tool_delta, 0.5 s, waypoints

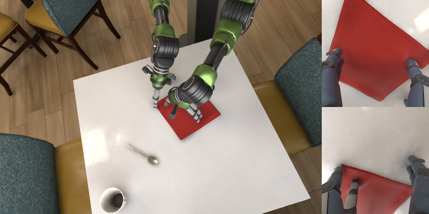R -76 861 440, 2 100 4, 49 -4 87, 126, tips 0 -76 145, 12 74 147, -12 74 147. L 0 857 340, 7 100 -4, -88 8 48, 126, tips 0 77 145, 12 -74 147, -12 -74 147. Camera 879, -9 92 39, 99 10 0

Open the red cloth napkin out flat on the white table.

R501501505497500500500t500503501i500500500m500500500 L467430504508500500500t500497501i500500500m500501500
